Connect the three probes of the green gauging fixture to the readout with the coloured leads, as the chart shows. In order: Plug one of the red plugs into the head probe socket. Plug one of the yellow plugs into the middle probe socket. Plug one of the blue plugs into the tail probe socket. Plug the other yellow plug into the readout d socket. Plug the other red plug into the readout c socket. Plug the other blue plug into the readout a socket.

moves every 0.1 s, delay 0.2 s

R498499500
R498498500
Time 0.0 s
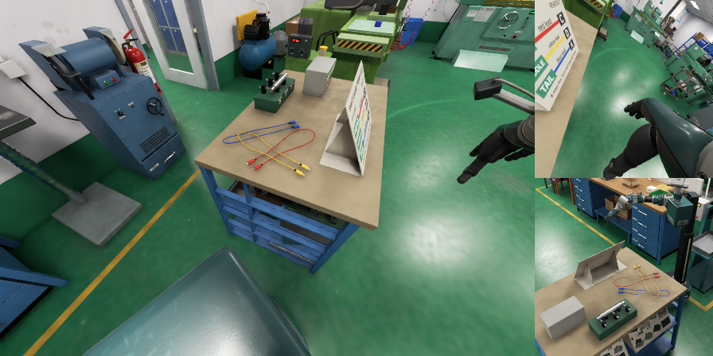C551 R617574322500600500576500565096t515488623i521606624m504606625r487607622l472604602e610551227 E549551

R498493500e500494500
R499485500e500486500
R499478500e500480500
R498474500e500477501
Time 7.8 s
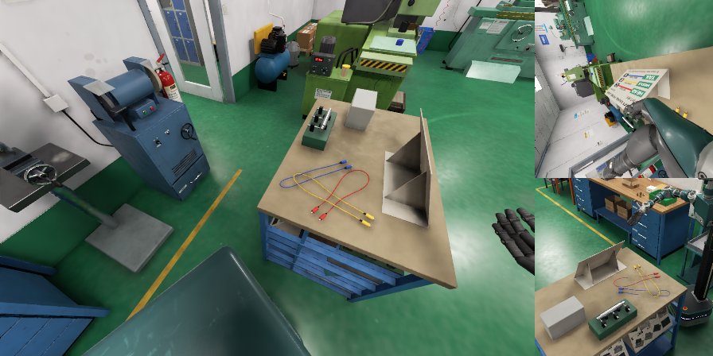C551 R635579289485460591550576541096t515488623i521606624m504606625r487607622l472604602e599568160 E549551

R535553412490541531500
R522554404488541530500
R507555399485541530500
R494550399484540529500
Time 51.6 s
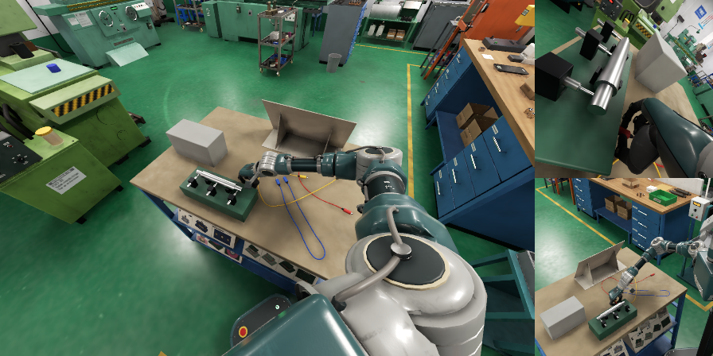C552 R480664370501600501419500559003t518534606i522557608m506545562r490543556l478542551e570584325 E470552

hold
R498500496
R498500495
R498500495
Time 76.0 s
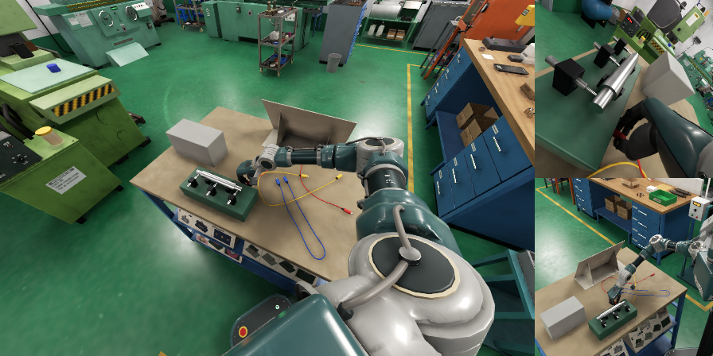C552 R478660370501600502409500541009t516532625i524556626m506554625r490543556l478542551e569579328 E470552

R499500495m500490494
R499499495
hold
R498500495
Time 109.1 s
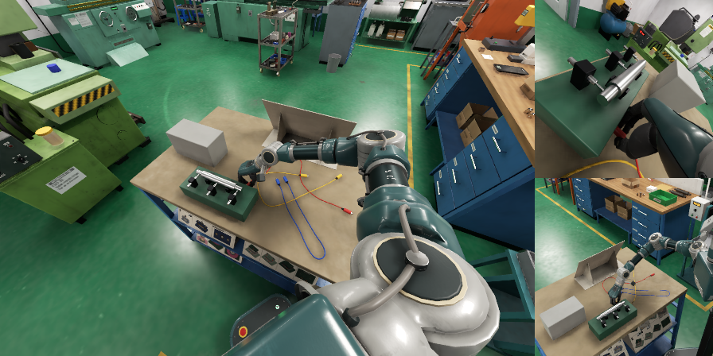C552 R480659369499600497403500526013t516533625i523562626m506559626r490543556l478542551e569575330 E470552

Rt499491500i500508500m500508500r500500503l500499503
Ri500507500m500508500r500499504
Ri500503500r500498507l501498506
Rm500503500
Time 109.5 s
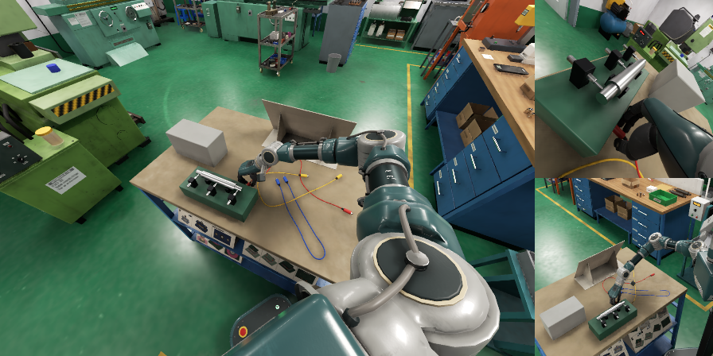C552 R480659369499600497404500526020t515530625i523567626m506563625r490543556l478541551e569575330 E470552

Rr500500504l500500503
Rr500500502l500500502
Rr500500502l500500502
Ri501500500r500499502l500499502
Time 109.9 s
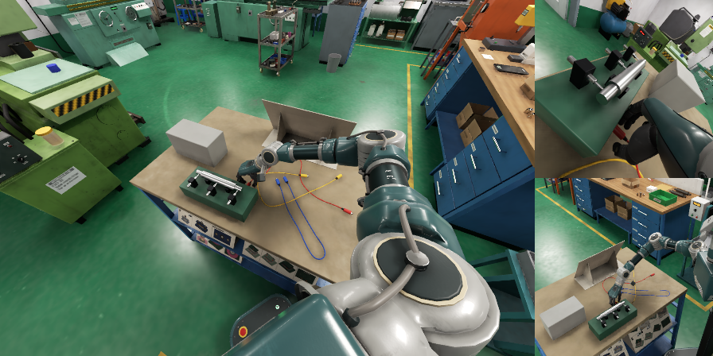C552 R480659369499600497403500526031t514524625i523570626m506570625r490541564l479540557e569575330 E470552

R500498500
R501495502499500500500
R503490505498501500500
R504485507499502500500
R505481507500503500500
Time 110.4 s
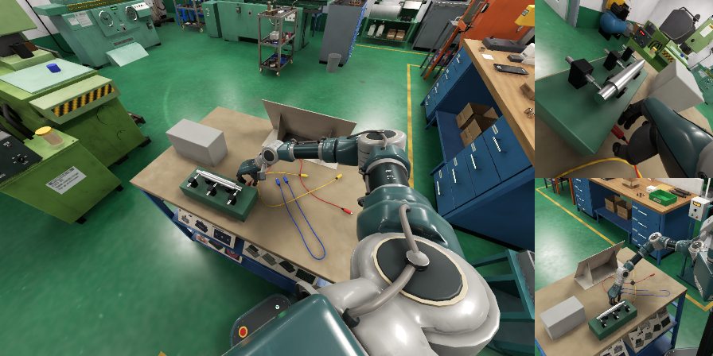C552 R481658370499600496404500526031t514524625i524570626m506570625r490540566l478539559e569575330 E470552

R505480504500504500500
R504482502500504500500
R503486500500504500500
R502491499
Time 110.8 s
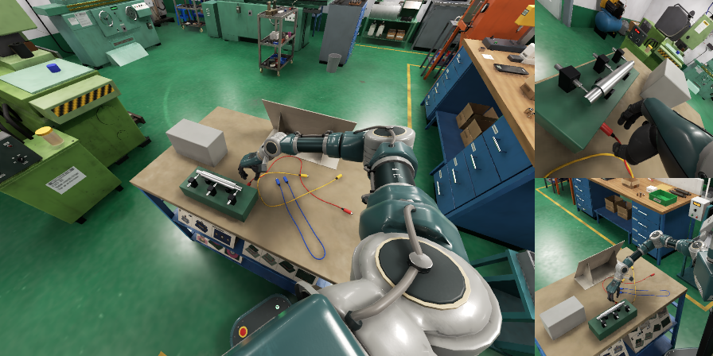C552 R483651373499600496405500531031t514524625i524570626m506570625r490540566l478539559e571572329 E470552

R501495499
hold
R499499498
hold
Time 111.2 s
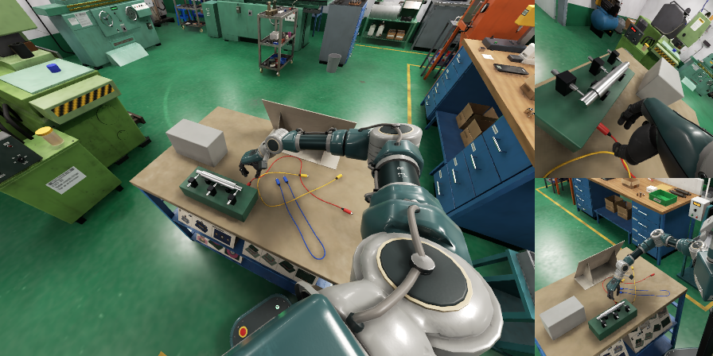C552 R484648373499600496406500533031t514524625i524570626m506570625r490540566l478539559e573570329 E470552

R502500498500502500500
R508499499500506500500
R515498500500510500500e512492495
R521497501500514500500
R525497502500517500500
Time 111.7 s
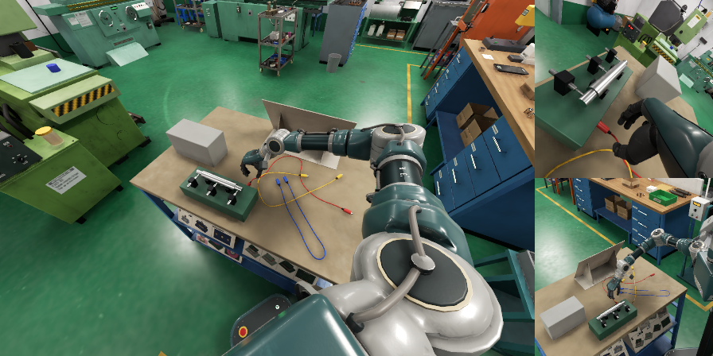C552 R486648373498600496408500538031t514524625i524570626m506570625r490540566l478539559e575570328 E470552

R526498503500518500500
R526499504501518500500
R526499505501518500500
R526499505500518500500
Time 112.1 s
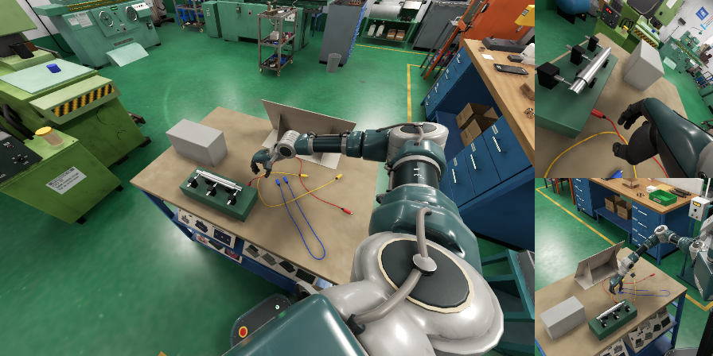C552 R496647375497600496419500559031t514524625i524570626m506570625r490540566l478539559e581567325 E470552

R527499505500518500500
R527499505500517500500
R526499504500517499500
R526499504500518499500
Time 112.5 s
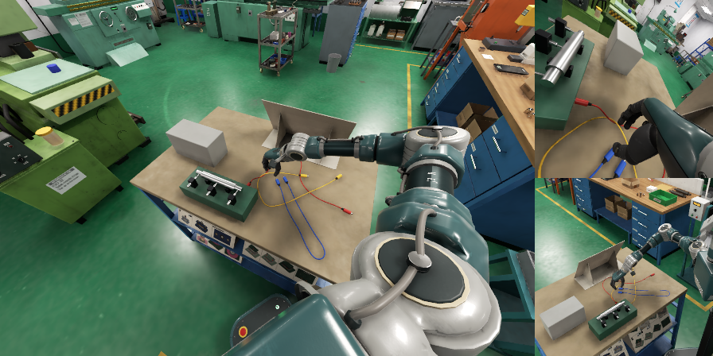C552 R507647378496600497437500577031t514524625i524570626m506570625r490540566l478539559e588566320 E470552

R526499504500518499500
R527500505500518500500
R528501506500518500500
R528503506500518499500
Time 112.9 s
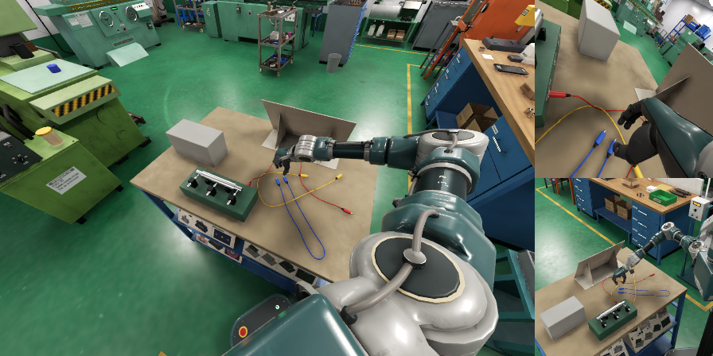C552 R518647380496600498458500591031t514524625i524570626m506570625r490540566l478539559e592565316 E470552

R528506505500517498500
R527509505500517499500
R527513505500518499500
R527516506500518498500
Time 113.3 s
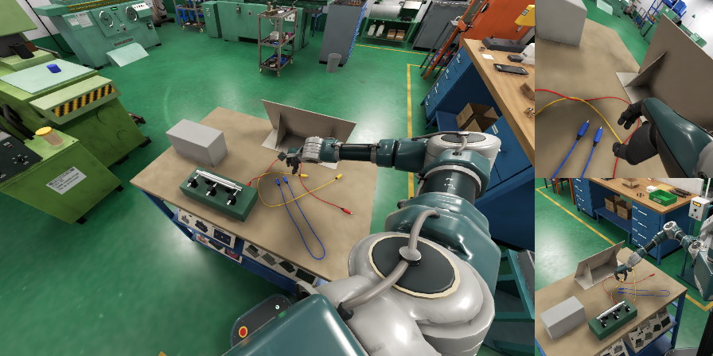C552 R529649383497600499482501598031t514524625i524570626m506570625r490540566l478539559e595564314 E470552

R527518507500517498500
R524516506499515498500e495503505
R520513504499513498500
R512506503500508499500
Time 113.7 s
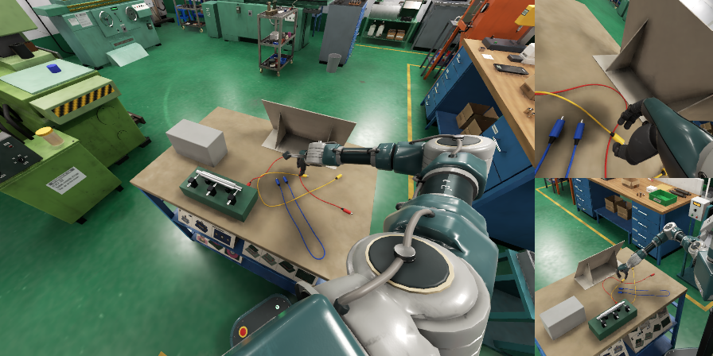C552 R541656386498600499507501600031t514524625i524570626m506570625r490540566l478539559e595566313 E470552

R506503500
R501500499
hold
hold
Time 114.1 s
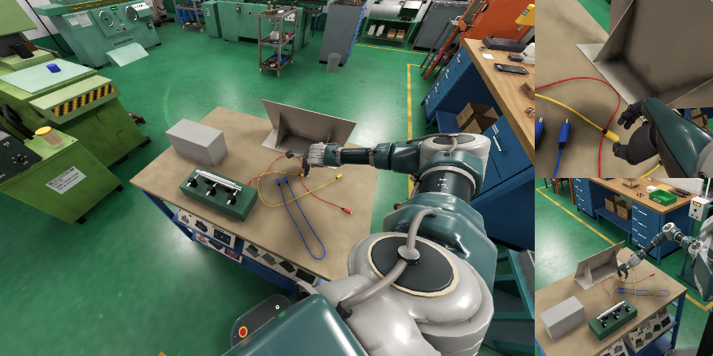C552 R545658387499600498516502599031t514524625i524570626m506570625r490540566l478539559e594566314 E470552

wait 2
R500501499
R500503500
R499505499
R499505499
R500505499
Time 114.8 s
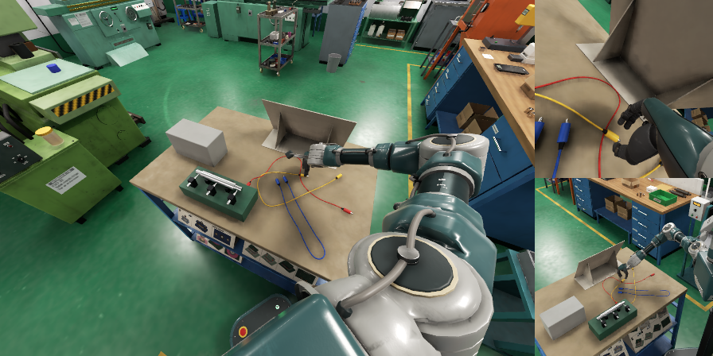C552 R545659388499600498516502599031t514524625i524570626m506570625r490540566l478539559e594566315 E470552

R500504499
R500504498500499500500
R500504499
R500505499
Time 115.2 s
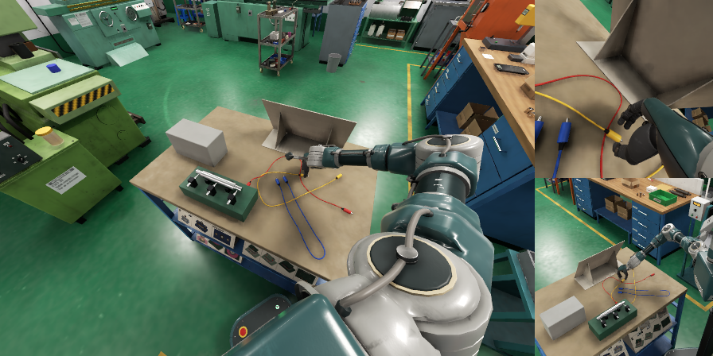C552 R545661388499600498516502599031t514524625i524570626m506570625r490540566l478539559e593567315 E470552

R499505499
R499505499
R499504499
R499504498
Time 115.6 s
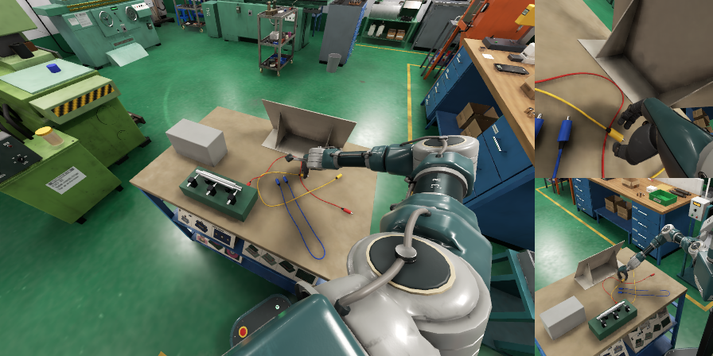C552 R545663388499600498515502599031t514524625i524570626m506570625r490540566l478539559e592568316 E470552

R499505498
R500505498
R500505499
R500504499
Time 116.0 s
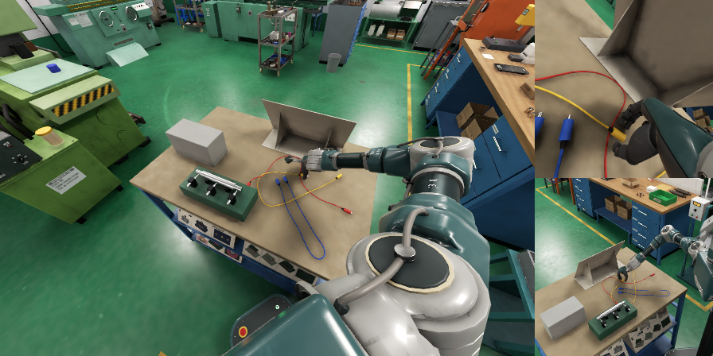C552 R545666388499600498515502599031t514524625i524570626m506570625r490540566l478539559e591569316 E470552

R499504499
R500499498
hold
hold
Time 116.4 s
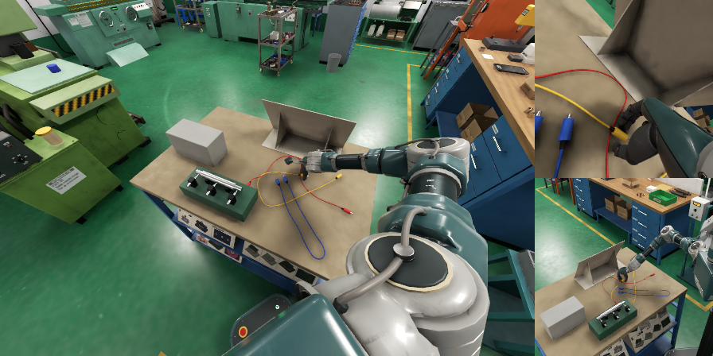C552 R545667388499600498515502599031t514524625i524569625m506569625r490540566l478539559e591570317 E470552

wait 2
Ri499501500
Rt501507500i500494500m500495500
hold
Rt500506500i500494500m500495500
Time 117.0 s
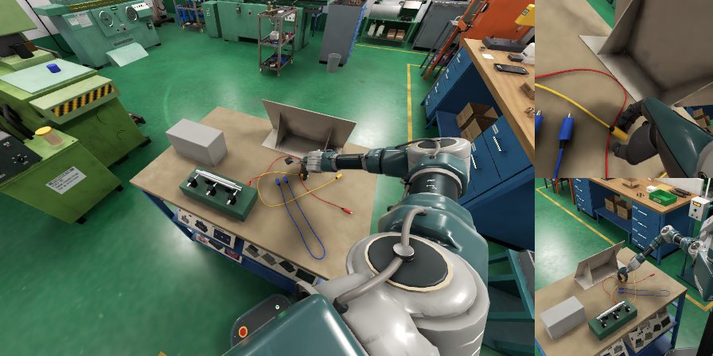C552 R545667388499600498515502599031t514524625i524569626m506570625r490540566l478539559e591570316 E470552

Rt500505500i500494500m500495500
Rt500505500i500494500m500495500
Rt500506500i500494500m500495500
Rt500506500i500495500m500494500
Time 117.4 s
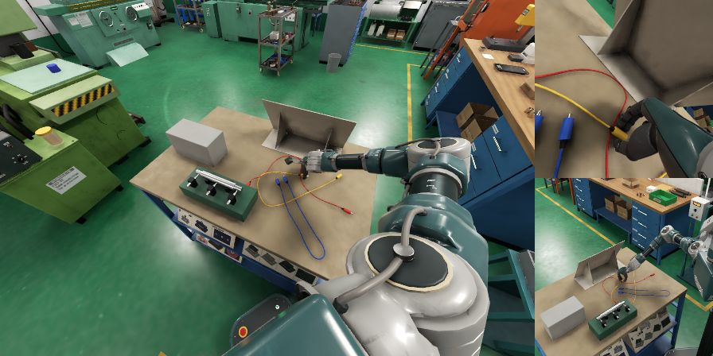C552 R545667388499600498515502599018t515531625i524563626m506564625r490540566l478539559e591570316 E470552

Rt500503499i499497499m500499499
Rt501507497i499496498m500498498r500500499
R499501498t501512496i499494498m500496498r500500497l501500497
Rt501513496i499494498m500495498
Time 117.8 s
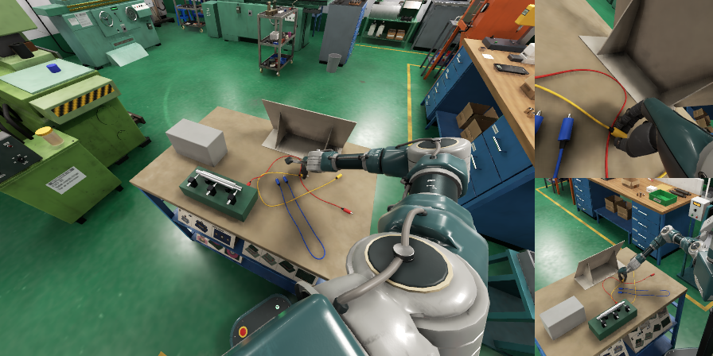C552 R545667388499600498515502599012t515533626i524559626m507560626r490540566l478539559e591570316 E470552

Rr500500497
Rm499495498r500500497l501501497
hold
Rr500500497
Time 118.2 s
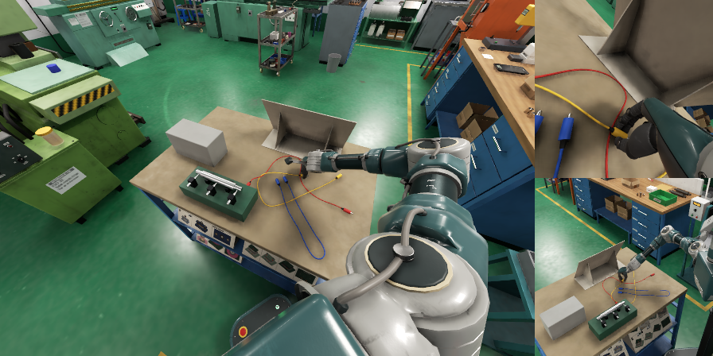C552 R545667388499600498515502599010t515534625i524559626m507560625r490540563l479539557e591570316 E470552

Rt502511497r500500497l500500498
hold
hold
R500496498r499501498l500501498
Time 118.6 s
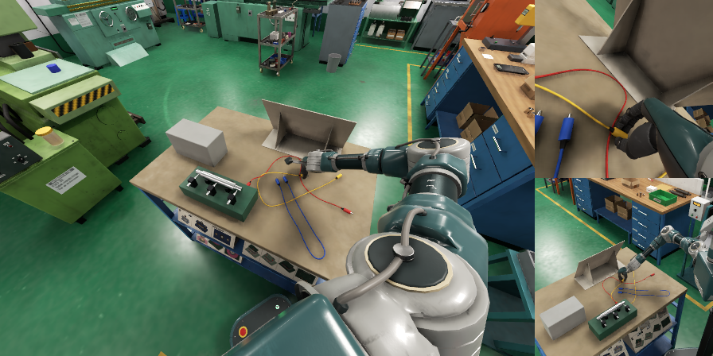C552 R545667388499600498515502599011t515534625i524559626m506560625r491540559l479540553e591570316 E470552

R499490498
R499481498
R498476497501501500500r500502499l500501499
R496475495501503500500
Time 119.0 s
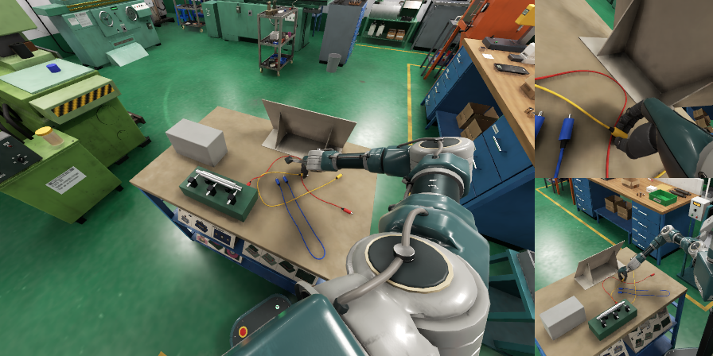C552 R545665387499600498515502599011t515534625i524559626m506560625r490541557l479541551e592569316 E470552

R494476494500506499500
R492478492500509500500
R491480491500511500500
R492484490500511500500
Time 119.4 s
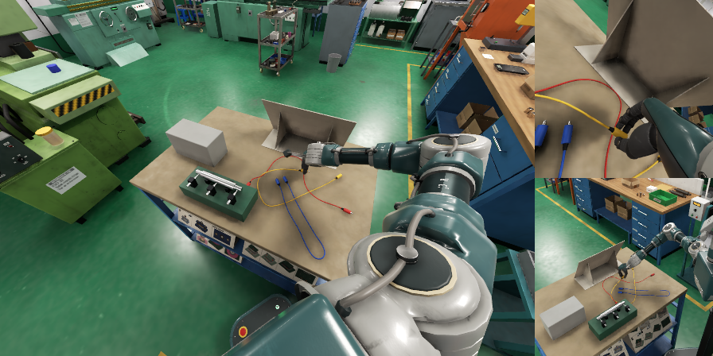C552 R543655386500600499521501598011t515534625i524559626m506560625r490542556l478542551e594566314 E470552

R494488492500509500500
R497494495500505500500
hold
R499499498
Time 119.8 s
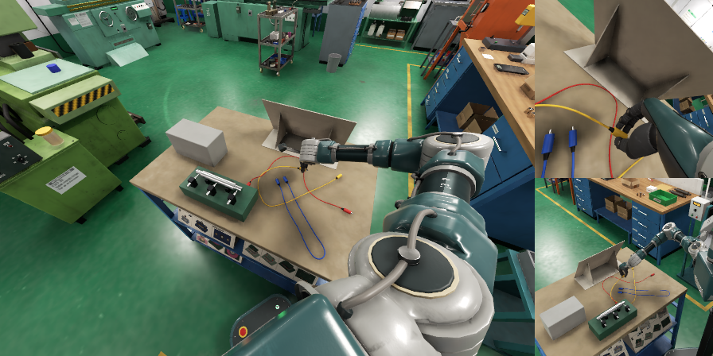C552 R541649383499600499534501594011t515534625i524559626m506560625r490542556l478542551e594565315 E470552

hold
B501501500
B507505500
B519512500
B532520501
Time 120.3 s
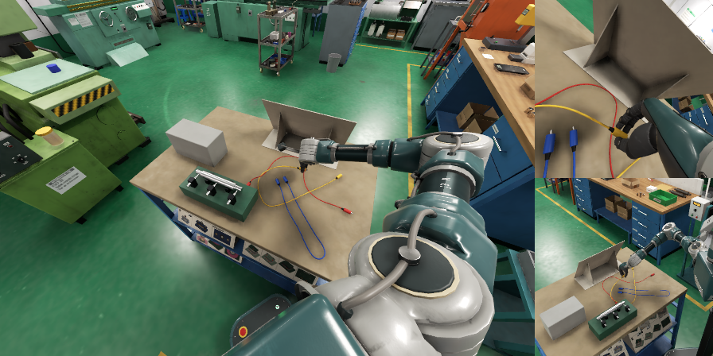C552 R541649383499600499535501594011t515534625i524559626m506560625r490542556l478542551e594565315 E470552

B542526501
B545529501
B542527501
B534522501
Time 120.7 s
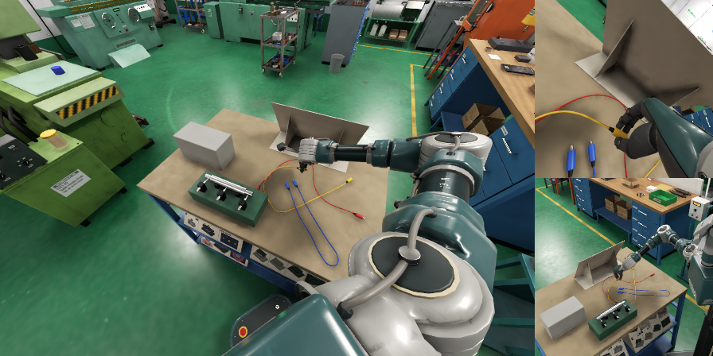C552 R540649383499600499535501594011t515534625i524559626m506560625r490542556l478542551e596565314 E470552

B522514500
hold
hold
hold
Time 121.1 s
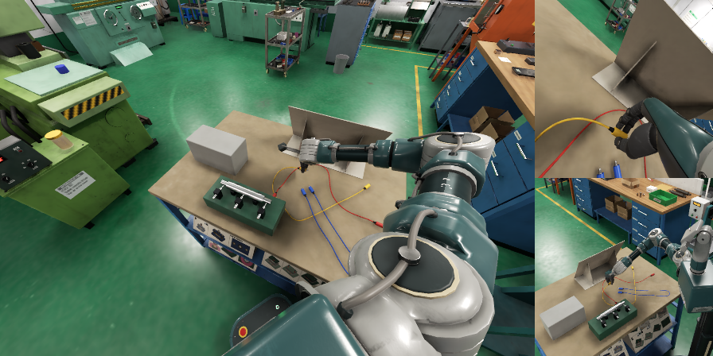C553 R542649382499600499535501594011t515534625i524559626m506560625r490542556l478542551e597565313 E470552

hold
hold
hold
hold
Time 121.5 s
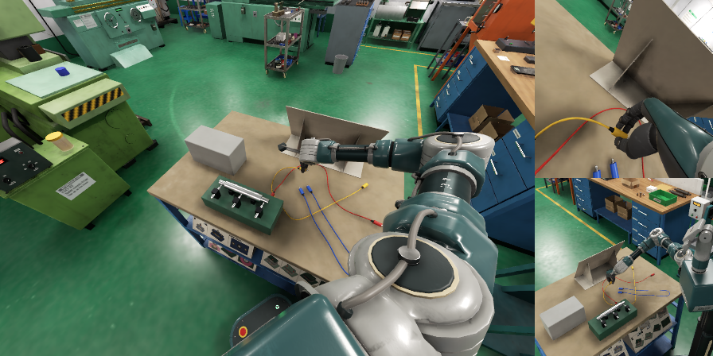C552 R541649383499600499535501594011t515534625i524559626m506560625r490542556l478542551e593565315 E470552

hold
hold
hold
hold
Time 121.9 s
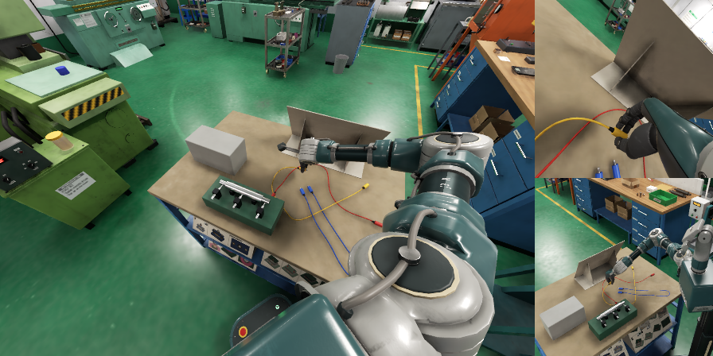C552 R541649383499600499535501594011t515534625i524559626m506560625r490542556l478542551e594565315 E470552

B504503500
B514509500
B527517500
B538524500
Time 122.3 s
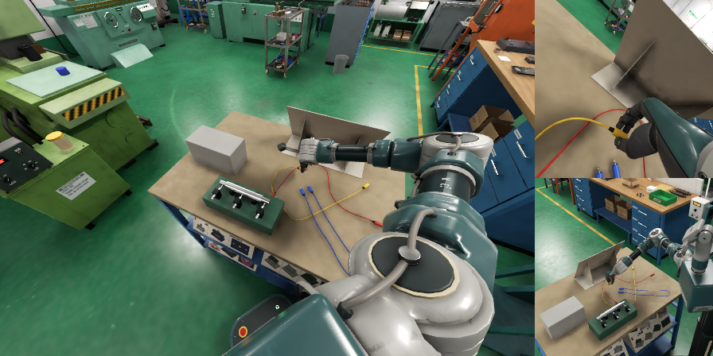C552 R540649383499600499535501594011t515534625i524559626m506560625r490542556l478542551e594565315 E470552

B545528500
B548530500
B547529499
B541526499
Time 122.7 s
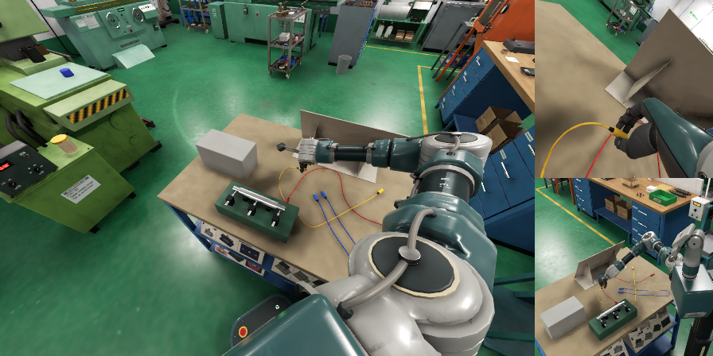C552 R540649383499600499535501594011t515534625i524559626m506560625r490542556l478542551e596565314 E470552

B531519499
B518512500
hold
hold
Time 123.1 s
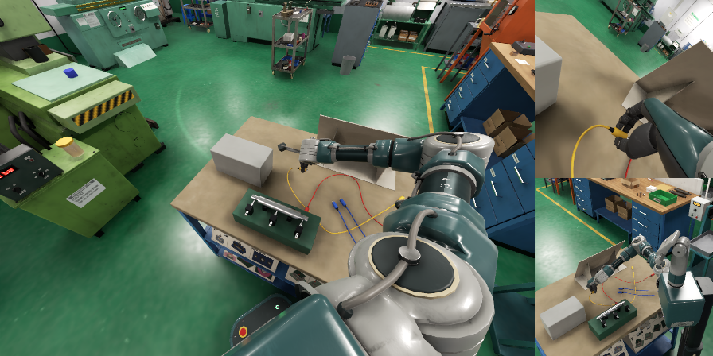C553 R542649382499600499535501594011t515534625i524559626m506560625r490542556l478542551e597565313 E470552

hold
hold
hold
hold
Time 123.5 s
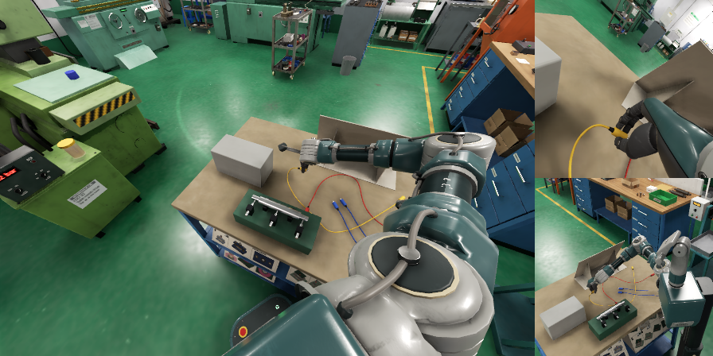C552 R541649383499600499535501594011t515534625i524559626m506560625r490542556l478542551e594565315 E470552

hold
hold
hold
hold
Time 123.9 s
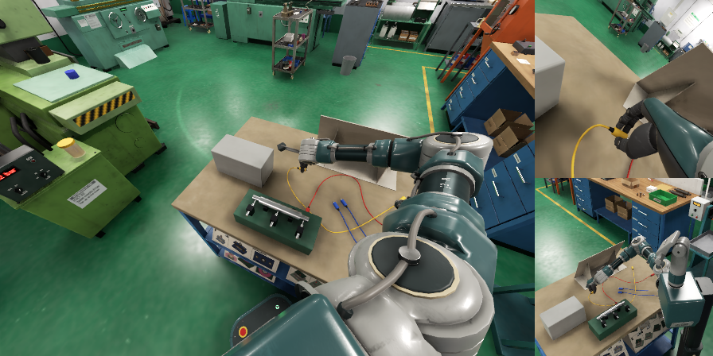C552 R541649383499600499535501594011t515534625i524559626m506560625r490542556l478542551e594565315 E470552

R499501497500497500500
R499502496500493500500
R499505494500488500500
R499506493500484500500
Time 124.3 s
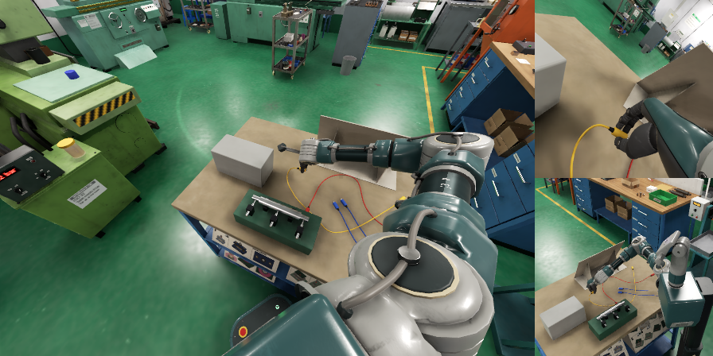C552 R541649382499600499532502595011t515534625i524559626m506560625r490542556l478542551e594565314 E470552

R499508493500482500500
R499509493500482500500
R499510494500483500500
R499510494500483500500
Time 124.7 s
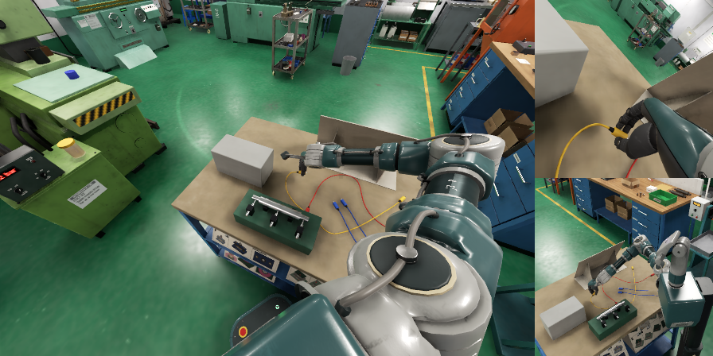C552 R540653380500600498510502599011t515534625i524559626m506560625r490542556l478542551e596564312 E470552

R500510494500483500500
R500510494501483500500
R499511495501482500500
R499512495500483500500
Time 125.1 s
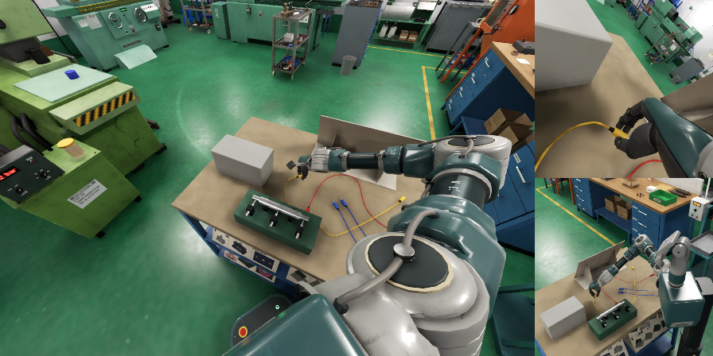C552 R540657378500600498486502599011t515534625i524559626m506560625r490542556l478542551e598564310 E470552

R499511496500486500500
R499508497500490501500
R499504497500495501500
hold
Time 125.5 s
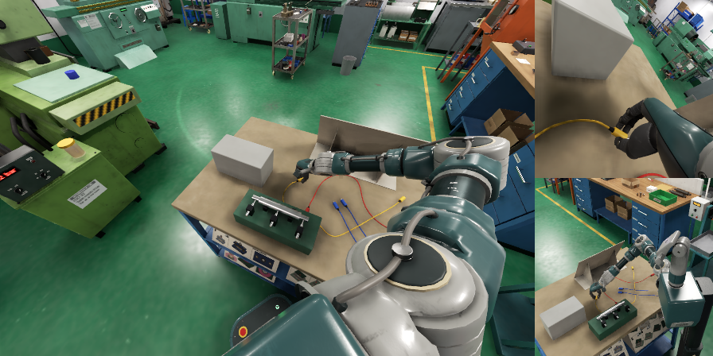C552 R540662377501600499464502593010t515534625i524559626m506560625r490542556l478542551e598564310 E470552

hold
hold
R499500499500497500500
R497500500500494499500
R495501502500490499500
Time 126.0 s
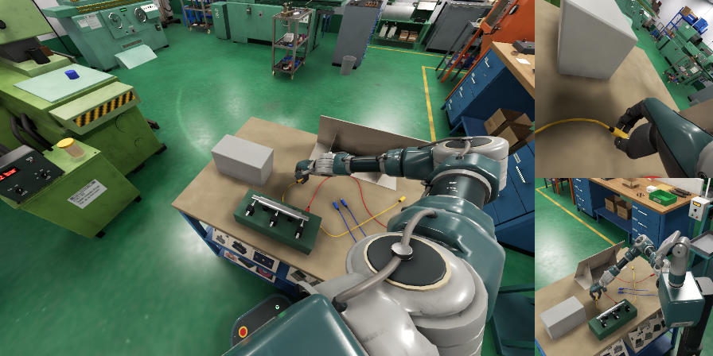C552 R540663377500600498462502592010t515534625i524559626m506560625r490542556l478542551e598564310 E470552

R494502503500488500500
R495503503500487500500
R495504502500487500500
R495505501500489500500
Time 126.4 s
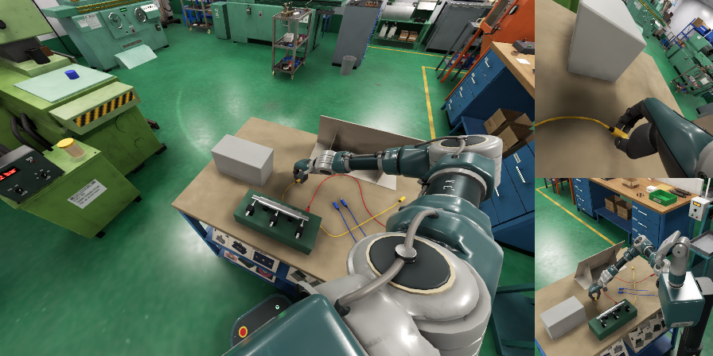C552 R538664378501600498449502586010t515534625i524559626m506560625r490542556l478542551e597564311 E470552

R496506501501491500500e492499508
R497505499501494500500
R498503499501496500500
R499502498
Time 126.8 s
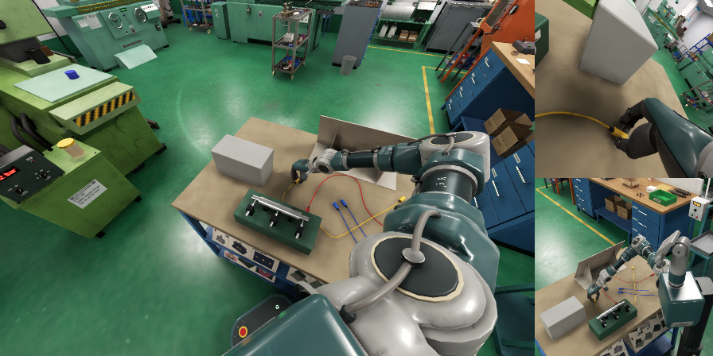C552 R537666380501600499437502577010t515534625i524559626m506560625r490542556l478542551e594565314 E470552

hold
hold
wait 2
R498499496
hold
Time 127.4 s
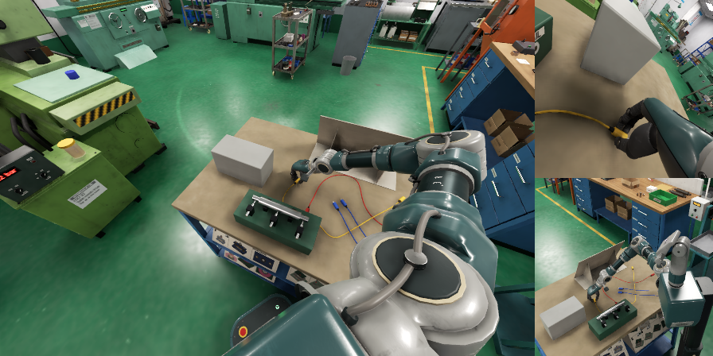C552 R537667380501600499435502576010t515534625i524559626m506560625r490542556l478542551e593565315 E470552

R498499496
hold
hold
hold
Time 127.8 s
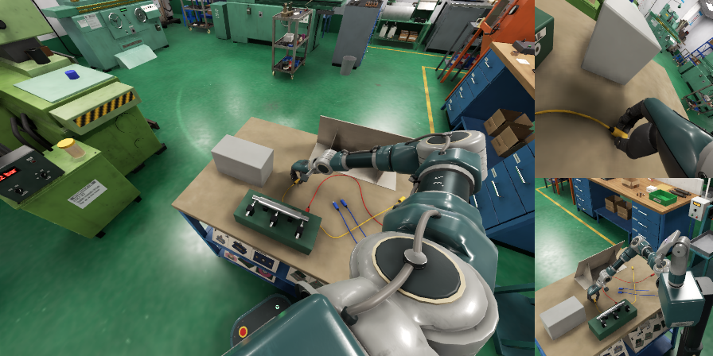C552 R537667380501600499435502576010t515534625i524559626m506560625r490542556l478542551e594565315 E470552

Rt501506499i499497499m500498499
Rt500499500i500499500m500499500
Ri500501500m500501500
Rt500499500i500502500m500502500
Rt500499500i500503500m500503500
